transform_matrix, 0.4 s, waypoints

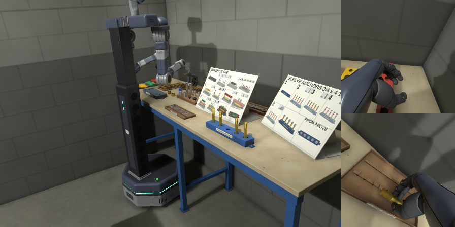R 460 -116 46, -1 -6 -100, 99 -15 0, 11, tips 15 35 124, 24 60 125, 7 60 125, -10 42 56, -22 41 51. L 472 270 172, 71 4 -71, 5 -100 0, 27, tips 15 -26 125, 24 -68 126, 6 -67 126, -10 -40 66, -22 -39 59. Base. Camera -1021 -1582 595, 59 72 -35, 75 -66 -8
right matrix: 0.150 0.989 -0.009 0.460 0.987 -0.150 -0.064 -0.116 -0.065 0.001 -0.998 0.046; gripper: 0.011; thumb: 0.015 0.035 0.124; index: 0.024 0.060 0.125; middle: 0.007 0.060 0.125; ring: -0.010 0.042 0.056; little: -0.022 0.041 0.051
left matrix: 0.706 0.051 0.706 0.472 0.035 -0.999 0.038 0.270 0.707 -0.002 -0.707 0.172; gripper: 0.027; thumb: 0.015 -0.026 0.125; index: 0.024 -0.068 0.126; middle: 0.006 -0.067 0.126; ring: -0.010 -0.040 0.066; little: -0.022 -0.039 0.059
base: 0.000 0.000 0.000

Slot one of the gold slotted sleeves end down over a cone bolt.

right matrix: 0.158 0.987 -0.010 0.461 0.985 -0.159 -0.064 -0.117 -0.065 0.000 -0.998 0.052; gripper: 0.000; thumb: 0.016 0.048 0.119; index: 0.023 0.054 0.123; middle: 0.006 0.054 0.123; ring: -0.010 0.044 0.055; little: -0.021 0.041 0.051
left index: 0.024 -0.069 0.126; little: -0.021 -0.039 0.059
